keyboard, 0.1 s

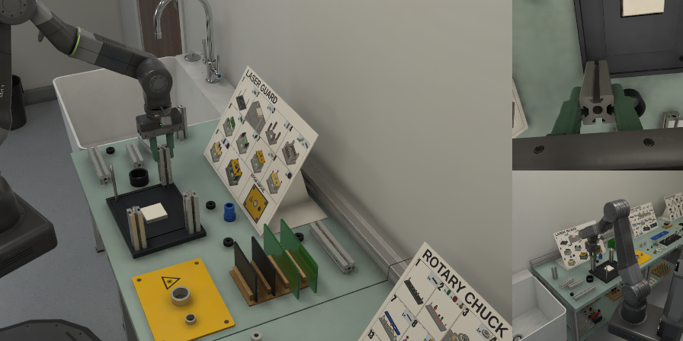R -258 918 1407, 0 100 0, -90 0 -44, 30. Base. Camera 1923, -1 57 82, 100 1 0

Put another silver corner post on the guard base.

> f5 x10
